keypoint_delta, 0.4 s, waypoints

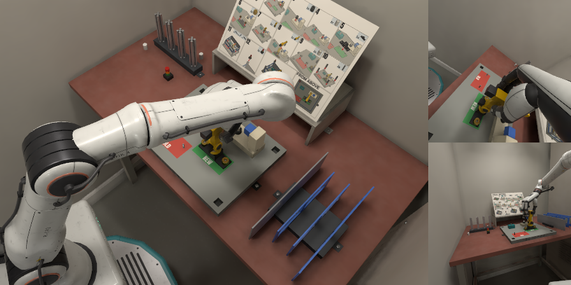R 8 802 547, -3 100 3, -68 -4 73, 25, tips 21 41 177, 34 87 178, 9 88 178, -15 61 79, -31 60 72. Base. Camera 956, 0 85 53, 100 0 0

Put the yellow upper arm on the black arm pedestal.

R499476500527501472475498528t500480500i500523500m500522500r500497509l500497507 B500500500
